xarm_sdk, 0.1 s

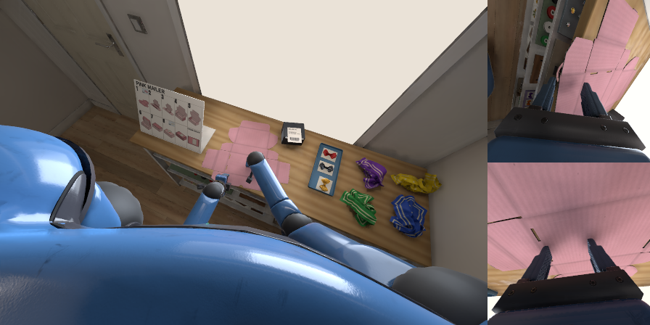R 532 56 19, 36 1 -93, -4 100 0, 70. L 408 192 20, 58 1 -82, 82 2 58, 50. Camera 92 15 883, 45 11 -88, 24 -97 0
right.set_servo_cartesian([532.0, 55.7, 18.9, 180.0, 21.0, -177.7])
right.set_gripper_position(632)
left.set_servo_cartesian([407.7, 192.3, 19.8, 144.8, 0.3, 91.4])
left.set_gripper_position(452)

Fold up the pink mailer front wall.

right.set_servo_cartesian([527.8, 54.2, 11.0, 180.0, 20.1, -177.7])
right.set_gripper_position(633)
left.set_servo_cartesian([409.8, 193.2, 14.8, 144.9, 0.3, 91.5])
